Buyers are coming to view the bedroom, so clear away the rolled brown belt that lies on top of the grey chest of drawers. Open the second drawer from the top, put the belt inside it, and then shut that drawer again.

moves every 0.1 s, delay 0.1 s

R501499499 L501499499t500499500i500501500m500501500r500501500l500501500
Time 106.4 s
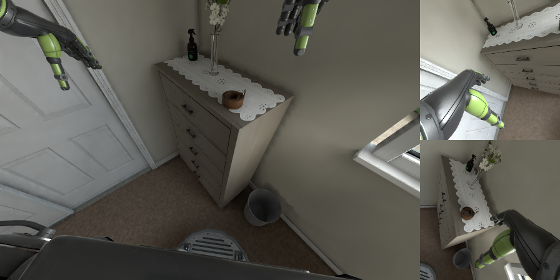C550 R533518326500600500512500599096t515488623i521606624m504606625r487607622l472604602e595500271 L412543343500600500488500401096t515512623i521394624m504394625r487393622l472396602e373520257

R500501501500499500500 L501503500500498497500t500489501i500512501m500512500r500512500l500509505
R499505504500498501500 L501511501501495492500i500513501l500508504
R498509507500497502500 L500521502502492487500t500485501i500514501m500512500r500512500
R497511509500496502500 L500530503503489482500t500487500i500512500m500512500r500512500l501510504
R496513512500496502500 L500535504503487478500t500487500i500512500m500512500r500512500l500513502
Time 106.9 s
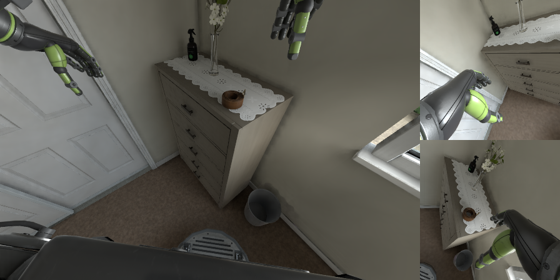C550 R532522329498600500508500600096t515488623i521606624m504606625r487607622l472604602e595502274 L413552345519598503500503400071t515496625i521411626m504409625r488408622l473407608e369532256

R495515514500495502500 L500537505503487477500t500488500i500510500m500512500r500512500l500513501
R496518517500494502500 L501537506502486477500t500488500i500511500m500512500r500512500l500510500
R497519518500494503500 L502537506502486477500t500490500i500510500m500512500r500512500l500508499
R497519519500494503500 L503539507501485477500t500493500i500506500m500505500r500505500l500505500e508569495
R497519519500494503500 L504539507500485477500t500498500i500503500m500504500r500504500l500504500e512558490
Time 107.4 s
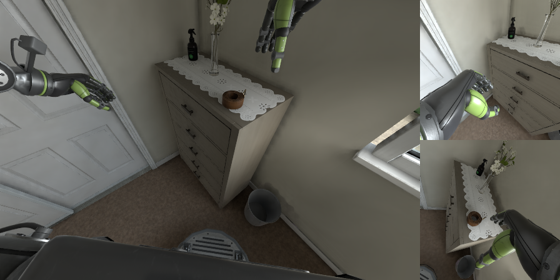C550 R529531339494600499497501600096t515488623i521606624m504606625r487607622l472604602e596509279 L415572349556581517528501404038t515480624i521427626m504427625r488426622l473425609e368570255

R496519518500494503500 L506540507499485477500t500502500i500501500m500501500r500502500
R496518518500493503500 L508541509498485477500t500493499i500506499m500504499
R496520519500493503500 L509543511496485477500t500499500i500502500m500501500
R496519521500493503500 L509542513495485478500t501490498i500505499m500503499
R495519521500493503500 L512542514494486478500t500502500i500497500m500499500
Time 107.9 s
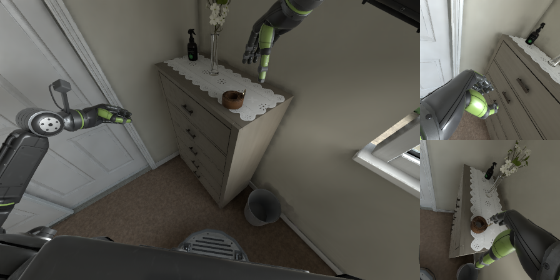C550 R526543350489599497484502599096t515488623i521606624m504606625r487607622l472604602e596517286 L419595356578552533550479416031t515476624i521431625m504429625r488428622l472426609e377594250

R494519521500494503500 L514542513493486478500
R495519520500494503500 L516542512492485479500
R495519519500494503500 L518541512491486479500
R495519519500494503500 L520540515489487479500
R495519518501494502500 L520540519488487479500
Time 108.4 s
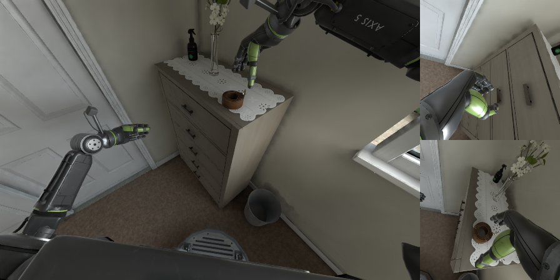C550 R522554362484599494472502596096t515488623i521606624m504606625r487607622l472604602e593526292 L428617365584525548553444436035t515478624i521429625m504428625r488428622l473426609e392612252

R496518518501494502500 L521539521487488479500
R497516517500495502500 L521539521486489480500
R498513514500496502500 L522540520485489480500
R498509510500496502500 L524541519485489480500
R499507507500497502500 L525541519484490480500
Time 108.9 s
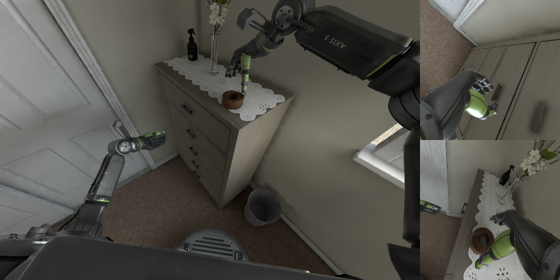C550 R520562370482598492463501593096t515488623i521606624m504606625r487607622l472604602e588533297 L439639377578507562535413465035t515478624i521429625m504428625r488428622l473426609e411622262

R499506505500498502500 L524539520484491480500
R499504503500498501500 L523537521484492481500
R500501500 L521535521485492482500
L517528517487493486500
L511520511491495490500
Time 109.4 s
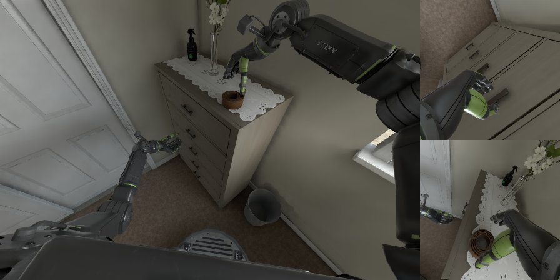C550 R519564372481598491460500592096t515488623i521606624m504606625r487607622l472604602e587535298 L450658388570500572505400495035t515478624i521429625m504428625r488428622l473426609e426621277

L506511506495497494500
hold
hold
hold
hold
hold
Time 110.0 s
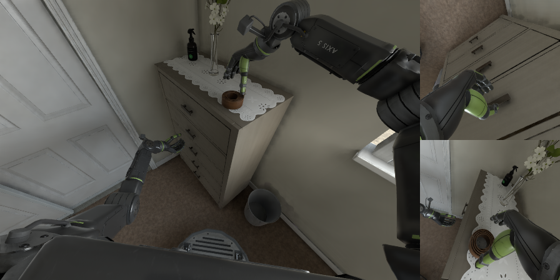C550 R519564372481598491460500592096t515488623i521606624m504606625r487607622l472604602e587535298 L452662390568500574500400500035t515478624i521429625m504428625r488428622l473426609e428620280

R501498498 L501497498
hold
hold
hold
R500509499 L506500504
R500520499 L513500510
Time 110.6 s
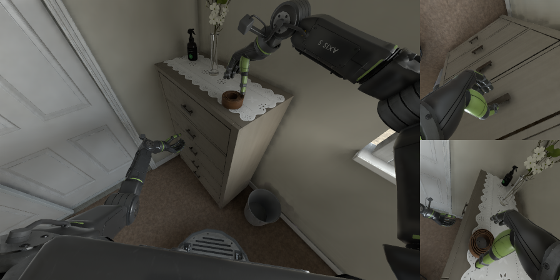C550 R519564372481598492460500592096t515488623i521606624m504606625r487607622l472604602e588535298 L452661390568500574500400500035t515478624i521429625m504428625r488428622l473426609e428620280

R500527500e503510500 L519500513
R501527500 L520500514
R501523500 L519500513
R501518500 L517499512
R501510499 L514500510
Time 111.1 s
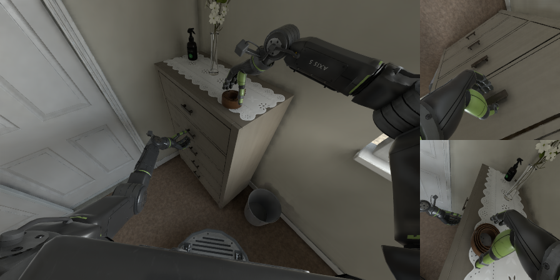C550 R519576372481598491460500592096t515488623i521606624m504606625r487607622l472604602e589539298 L461662397568499574500400499035t515478624i521429625m504428625r488428622l473426609e434616287

L512499508
R500499499 L506499504
hold
L501497500m500499501
hold
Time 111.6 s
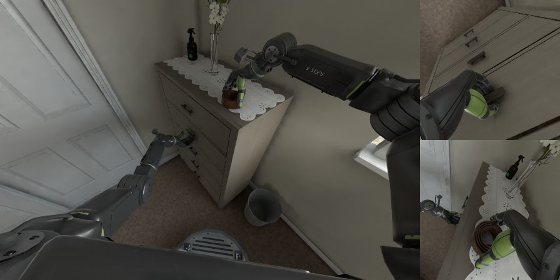C550 R519579372481598491460500592096t515488623i521606624m504606625r487607622l472604602e590541298 L465662401568500573500400500034t515478624i521429625m504429624r488428622l473426609e437613292

Rt500505501i500495501m500494500r500494500l500496502 Lt500496500i500504500m500503501r500505500l500505500
R500500499t500511501i500488501m500488500r500488500l500491505 L501498499500500500500
Rt500512501i500486501m500488500r500488500l500492504 Li500504500m500504500r500505500l500505500
R500500499t500513500i500488500m500488500r500488500l500494503 L500497499t500497500i500504500m500505500r500505500l500505500
Rt500502500i500501500m500499500r500495500l501496502 Lt500497500i500504500m500505500r500505500l500505500
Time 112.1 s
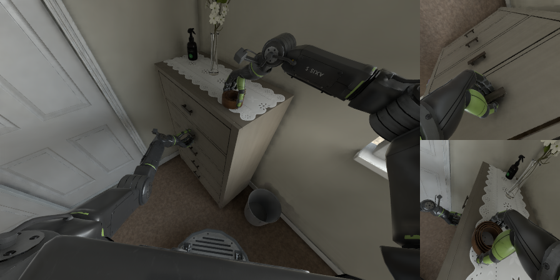C550 R519580373481598491461500592084t515496624i521594625m504597625r488595622l472596606e590541298 L465662401568500573500400500027t515474624i521433625m504432625r488433622l472431609e437613292

Rt500518502i500494501m500496500 Lt500497500i500504500m500504500r500505500l500505500
Rt501534500i499485501m500492500 L499498499t500497500i500504500m500505500r500505500l500505500
Rt502546496i499477501m500487500 L499497498t500497500i500504500m500505500r500505500l500505500
Rm501486500r500494500 Lt500496500i500504500m500505500r500505500l500506500
Ri499475500m501485499r500493500l500499501 L499499497t500496500i500505500m500505500r500505500l500506500
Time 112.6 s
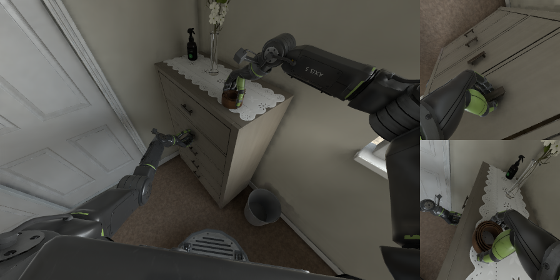C550 R519580373481598491460500592081t516500625i521595625m503598625r487592622l473593608e589541298 L465662401568500573500400500016t515470624i521439625m504439625r488441622l472439609e437613292

Rm501484499 Lt500496500i500505500m500505500r500505500l501500500
Rr501493500 Lt500501500i500505500m500505500r500506500
L498498497i500499500m500505500r500500499
L492498493i500499499m500505500
R500498498 L484498487t500489498i500507498m500501499r500503499l499501499
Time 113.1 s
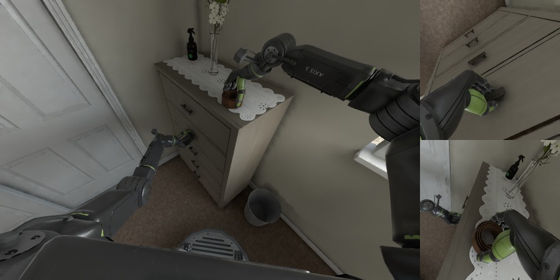C550 R519580372481598491460500592081t516500625i521594626m503597625r487591622l473590609e589541298 L464662400568500573500400500012t515470624i521441626m504445626r487444623l473439610e436614291

R500491498 L475499480t502474492i499516495m500506496r501505498l500502499
R500483498t500543495 L468499474t504462483i498523491m501510493r501507497
R499474498 L463500471t505460480i498524489m501511493r502509496
R499471498 L460501469i499524489m501511495r501507497l500502500e473507473
R499475499 L459501468t505466482m500505498r500502499l500504499
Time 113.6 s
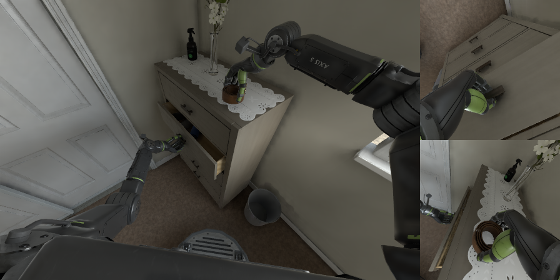C550 R519571372481598491460500592081t516500625i521594626m503597625r488591622l473590609e588537298 L448662388568500574500400499000t515463623i520445625m505451622r488449620l473439609e425621277

R499483500 L459499470m500504499r500501500
R499491500 L460499470l501505499
L460498469
L460499468
L461499469
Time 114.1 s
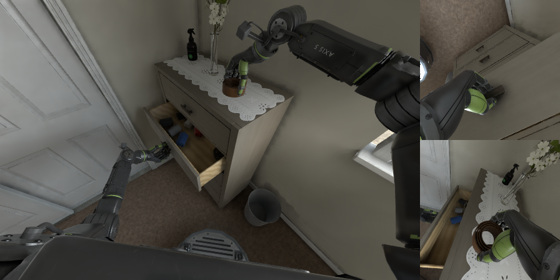C550 R519567373481598491460500592081t516500625i521594626m503597625r488591622l473590609e587535298 L431662373568500573500400500000t516463623i521445625m505451623r488449620l473439609e416623265

L466498471
L471498474
Rt499543495m502485500 L478497480
L484497486i498521490m500503499l502506498
L491497492
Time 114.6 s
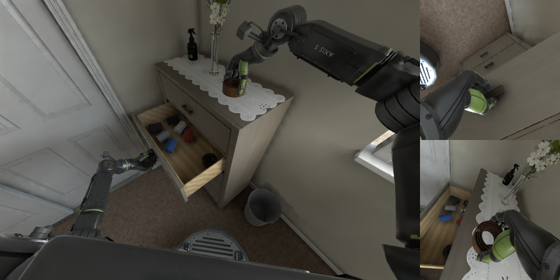C550 R519567373481598491460500592081t515500625i522594626m504597625r488591622l473591609e588535298 L416662361568500573500400500000t516463623i521445625m505451623r488448620l473439609e408622253

hold
hold
hold
R489499494501500499500
R476500490502500498500 Lm500502499l502505498
R461500487502500497500
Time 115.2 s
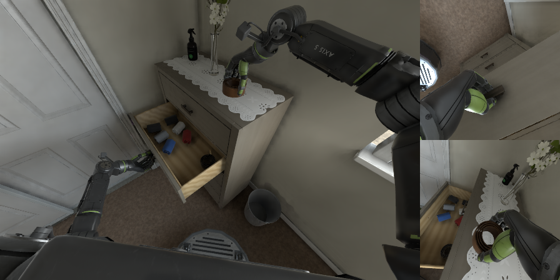C550 R518567372481598492461500592081t514500625i522594626m504597625r488591622l473591609e587535298 L414662360568500573501400499000t515463623i521445625m505451623r488449620l473439609e407622253

R452500485502501496500
R447501482502500496500t502542495i498476500 Lm500502500r500500501l501504499
R447502480502500496500
R447505478503500496500
R448510477503500497500 L500497498
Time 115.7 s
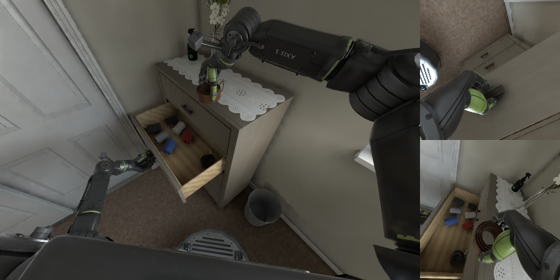C550 R492569364488599495461500592081t514500625i522594626m504597625r488591622l473591609e572530302 L415662360568500573500400499000t515463623i521445625m505451623r488448620l473439609e407622253

R452519479
R459529482
R467540484499499501500e475526508
R475548485499499502500e484542509
R482554487498499504500e490548508
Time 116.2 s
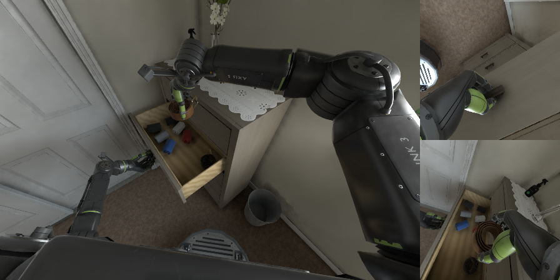C550 R468582355491600497460499592081t515500625i522594626m504597625r488591622l473591609e555534306 L415662360568500573500400499000t515463623i521445625m505451623r488448620l473439609e408622253

R487555489498499505500e495550505
R492555490498499505500t503542495m501484499e498550501 Lt505466482i499522490m500501500l502505499
R494555491498499504500e498551498 Le499500501
R498555493499499503500e498549495
R501556493e499543493
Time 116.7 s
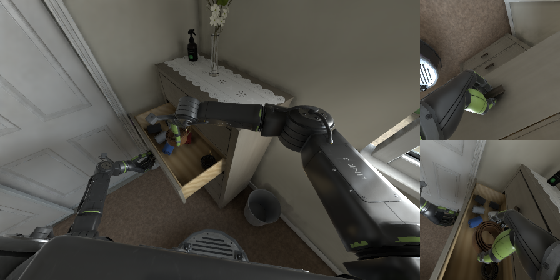C550 R460616349483598492459500591080t516500625i522594626m504597625r488591622l473591609e552566306 L415662360568500573500400499000t515463623i520444625m505451623r488448620l473439609e407622252

R502554494500500502500e498543489
R502555495e495543486
R503552495500500501500e494535487
R503545495
R504534496 Li500523489m500500501r500499501
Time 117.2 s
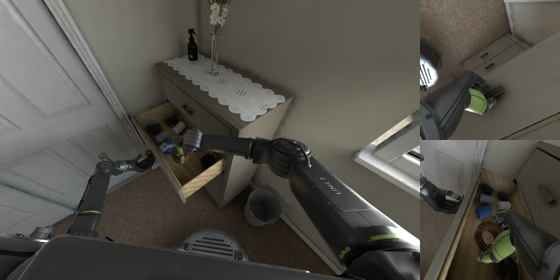C550 R461644347481598491458500591080t516500625i522594626m504597625r488591622l473591609e551583301 L415662360568500573501400499000t515462623i520444625m505451623r488448620l473439609e408622252

R504523497e496517492
R503511497e497512494
hold
hold
R501498499 Lr499499501l501506498
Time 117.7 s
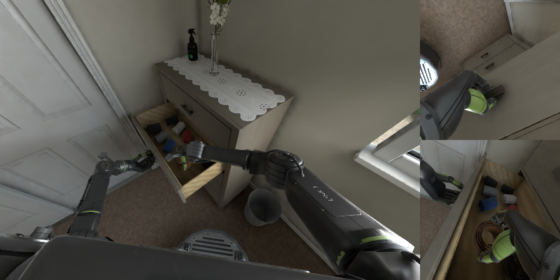C550 R462656346481598491458500591080t516501625i522594626m504597625r488591622l473591609e550590298 L415662360568500573500400499000t515462623i520444625m505451623r488448620l473439609e408622253

R501500499
R500509499
R499519499t500542495i498475500
R500525499
R501526499
R502524499 Lm500499502r500498502
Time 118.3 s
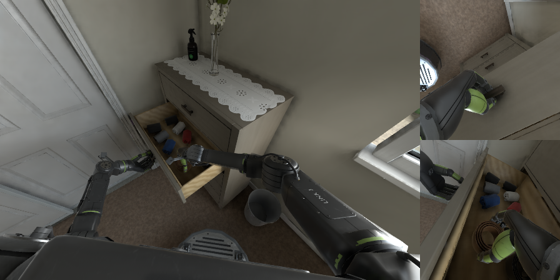C550 R461665346481598491458500591080t516501625i521594626m504597625r488591622l473591609e546595295 L415662360568500573500400499000t515463623i520444625m505451623r488448620l473439609e408622253

R501519499
R501510499
hold
hold
R501501499t500532498i498482500m501488500r501495500l500501500
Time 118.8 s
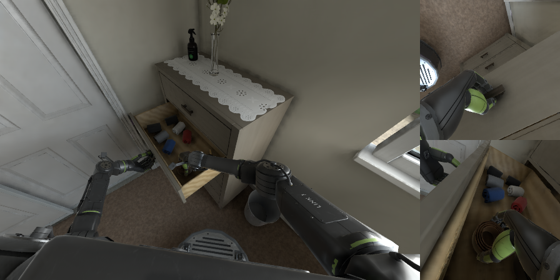C550 R461672346481598492458500591080t516500625i521594626m504597625r487591622l473591609e544597294 L415662360568500573500400499000t515463623i520444625m505451623r488448620l473439609e408622253

Rt500511501i499494501m500496500r500498500
Rt500499500i500501500m500501500r500501500
Rt500497500i500504500m500504500r500504500l500503499
R501501498t500496500i500505500m500505500r500506500l500504498
R501498498t500490498i500510498m500509500r500513500l500510495 Lm499498502r499498502
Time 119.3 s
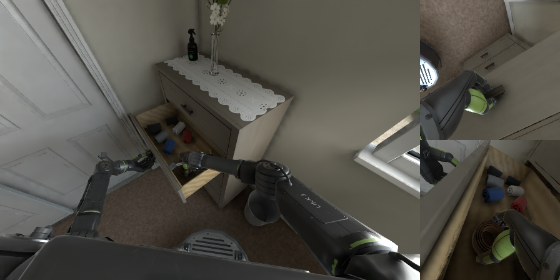C550 R461673347481598492458500591087t516497624i522597625m504600625r487593622l473593608e544597294 L415662360568500573500400499000t515463623i520444625m505451623r488448621l473439609e408622253

R501485498t500489497i499509498m500506500r500510500
R501471498t500492498r500507500
R500458496t500498500i500501500r500504500l499506497 Li499524488m500497502l501506498
R498450495l499506497
R497443492i500498501l499506497e512478513
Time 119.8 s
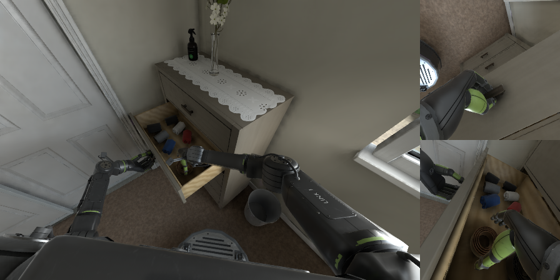C550 R461657345481598492458499591096t515487623i521607624m504606625r487607622l473600604e550590298 L415662360569500573500400499000t515463623i521445625m504451623r488449621l473439609e408622253

R498439488l499504498e511477512 Li498523490r499497502
R500442486
R501449486
R501462489
R500474493
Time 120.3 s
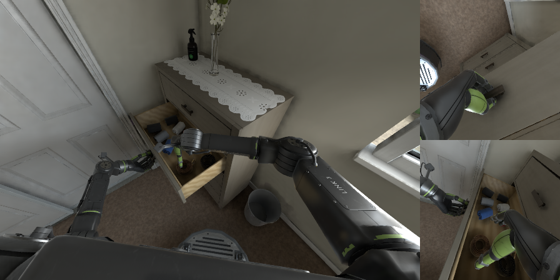C550 R460629340481598492458499591096t515488623i521606624m504606625r487607622l472604602e556579303 L415662360568500573500400499000t516463623i522445625m504451623r488448621l473439609e408622253

R500487496
hold
R501498498
hold
R501497498 L502497500
R503492494 L509498506
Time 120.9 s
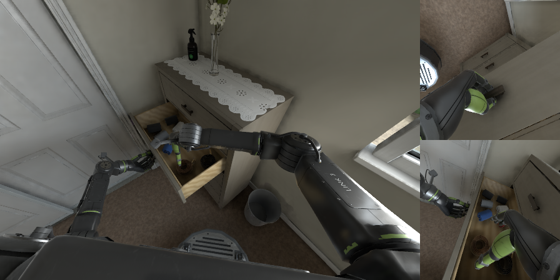C550 R460626339481598491458500591096t515488623i521606624m504606625r487607622l472604602e556577304 L415662360568500573500400500000t516463623i522445625m504451623r488448621l473439609e408622253

R506485488 L518498514i497522489m500496503l502507498
R508480485 L529498523
R509478485 L536498528
R510478484 L540498533
R510480483 L542498535
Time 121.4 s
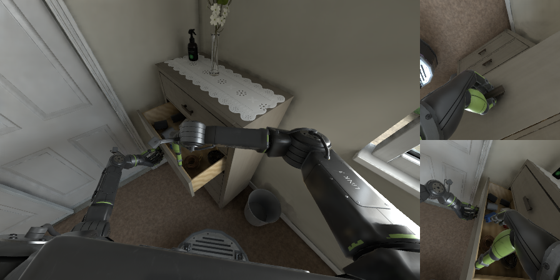C550 R464616332481598492459499591096t515488623i521606624m504606625r487607622l472604602e561573305 L429662372569500573500400500000t516463623i523445625m505451623r488449620l473439609e414623263

R508480483 L542499536
R507480483e505494501 L541499535t505465481m499495504r499495503l502506498
R506479483 L541499536
R505479485 L541500536
R505481487 L537501533
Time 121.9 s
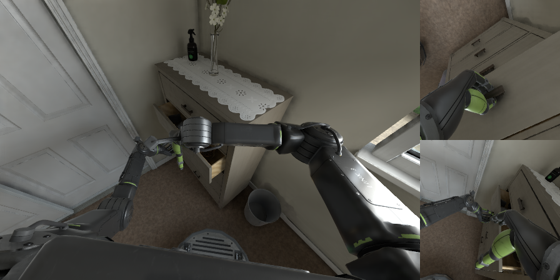C550 R467606324481598492458499591096t515488623i521606624m504606625r487607622l472604602e563569306 L448662388569499572499400499000t515463623i523446625m504452623r487449620l473440608e424621277

R505485489 L531502528
R503491494 L523501521t506464481i496522489m500493504r499495503l502505498
R501497498 L517501515
L513500512
L512499511
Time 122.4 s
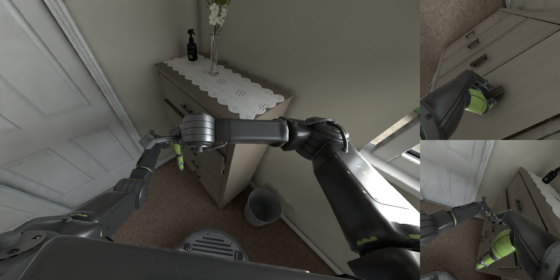C550 R468601320481598492458500591096t515488623i521606624m504606625r487607622l472604602e564566307 L463662400569499572500400499000t515464623i522446625m504452623r487449620l474440608e435614291

L512499510
L511499510
hold
Lt505464481i497520491m500505497r501503499l499499501
hold
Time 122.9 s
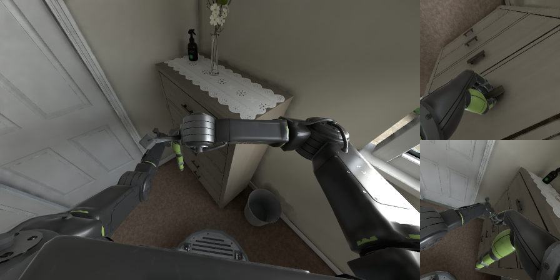C550 R468601320481598492458500591096t515488623i521606624m504606625r487607622l472604602e564566307 L466662402569499572500400499000t515464623i522446625m504452623r487449620l473440608e438611295

hold
R501499500 Ll501502500
hold
R501499501
R502500502
hold
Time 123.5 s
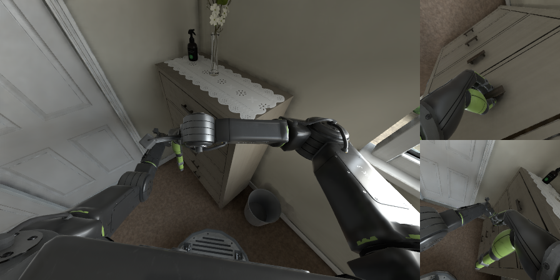C550 R468601321481598492458500591096t515488623i521606624m504606625r487607622l472604602e564566307 L466662402568500573500400500000t515464623i522446625m504452623r488449620l473439609e438611295

L505499505
hold
Lt504472487i498515493m501503498r500502500l500501500
Lt501490497i499505498m500501499r500501500
L504499504t500501500i500499500m500499500r500499500l500499500
Lt500503500i500497500m499497500r500496500l500497500
Lt500505500i501495500m500495500l501496500
Lt502517501i501481500m499477502r499482501l499485500
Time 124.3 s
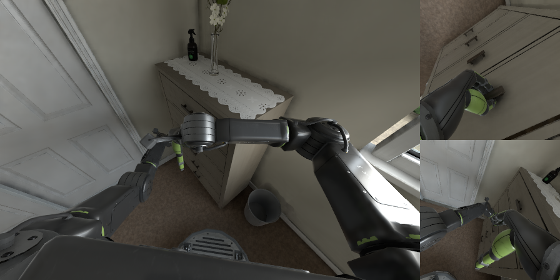C550 R468601321481598491458500591096t515488623i521606624m504606625r487607622l472604602e565566307 L466662402568500573500400500003t513466623i522444625m504450622r488448620l473437609e438612295

L505498502t503528501i499471500m499469502r500468501l499482501
L505497501t504531500i500472499m500471501r500467500l500485500
L504497500t503527499i498487499m501475500r501474499l501492499
L499497495t502517498i499500500m503480500r501482499
L490497488t499495501i499505501m501496502r500499501
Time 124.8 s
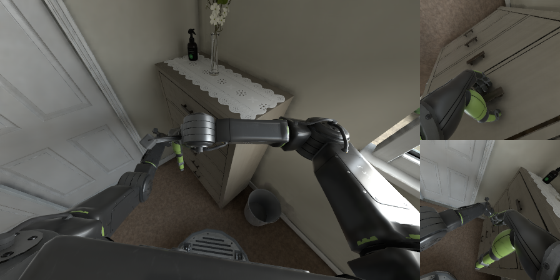C550 R468601320481598491458500591096t515488623i521606624m504606625r487607622l472604602e565566306 L466662402568500573500400500063t516495623i522415624m503421622r488415620l473419610e438612294

L481496481t499473500i499511500m500510501r499507502
L475493478t501457496i499517499m499519500r499511502
R500498499 L474491477t499498500i500500501m499504501r500506501
L476491479t499509501
R502499500 L481493483r500501500
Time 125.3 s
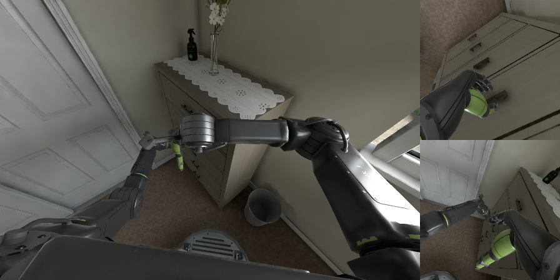C550 R468601320481598491458500591096t515488623i521606624m504606625r487607622l472604602e564566306 L454660392568500574500400500035t516475623i520426625m504423624r488419622l473417609e428620280

L486495488
L493496494t500502500
hold
hold
L501499499
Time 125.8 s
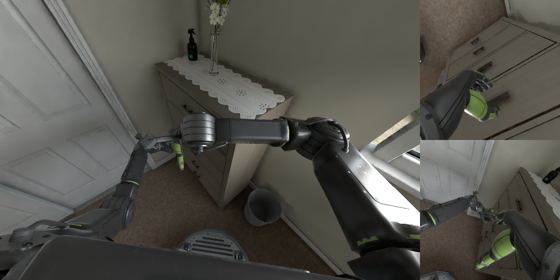C550 R468601320481598491458500591096t515488623i521606624m504606625r487607622l472604602e565566306 L449658388568500574500400500052t515486624i521420626m504419625r488419622l473417609e425621277

hold
hold
hold
hold
hold
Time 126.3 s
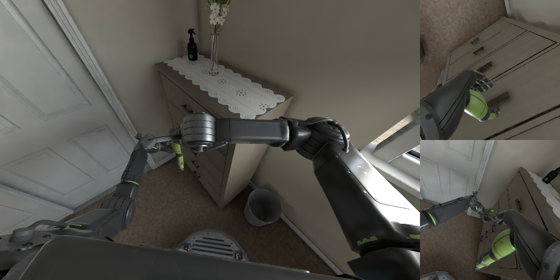C550 R468601320481598491458500591096t515488623i521606624m504606625r487607622l472604602e564566306 L449658388568500573500400500052t515487624i521420626m504419625r488419622l473417609e425621277

hold
hold
hold
hold
hold
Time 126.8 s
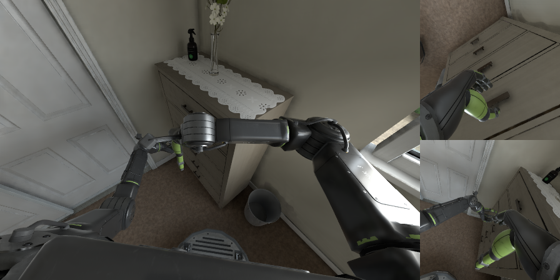C550 R468601320481598491458500591096t515488623i521606624m504606625r487607622l472604602e564566306 L449658388568500573500400500052t515487624i521420626m504419625r488419622l473417609e425621277

done
